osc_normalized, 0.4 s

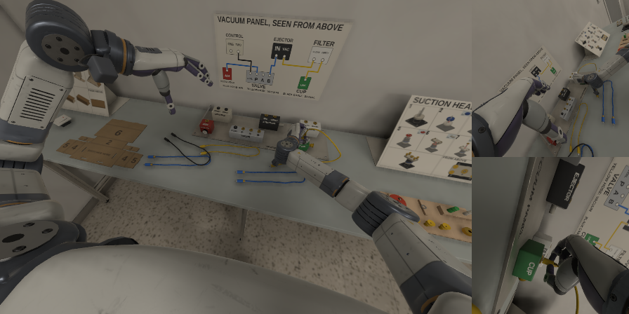R 728 -168 71, 49 -82 -30, 87 49 8, 0, tips 17 36 106, 19 57 108, 6 45 62, -10 43 56, -22 42 51. L 456 221 378, 27 -22 -94, -72 60 -35, 96, tips 15 12 123, 21 -106 124, 4 -106 125, -13 -107 122, -28 -104 102. Base. Head 14 52. Camera 119 19 608, 60 15 -79, 24 -97 0

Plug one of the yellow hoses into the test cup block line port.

[-0.001, 0.001, -0.015, 0.000, 0.000, 0.000, 1.00, -0.013, 0.000, -0.010, 0.000, 0.000, 0.000, 0.000, 0.000, 0.000, 0.000, 0.000, 0.000, 0.000, 0.000, 0.000, 0.000, 0.000, 0.000, 0.000, 0.000, 0.000, -1.00, 0.000, 0.000, 0.000, 0.000, 0.000, 0.000, 0.000, 0.000, 0.000, 0.000, 0.000, 0.000, 0.000, 0.000, 0.000, 0.000, 0.000, 0.000, 0.000, 0.000]
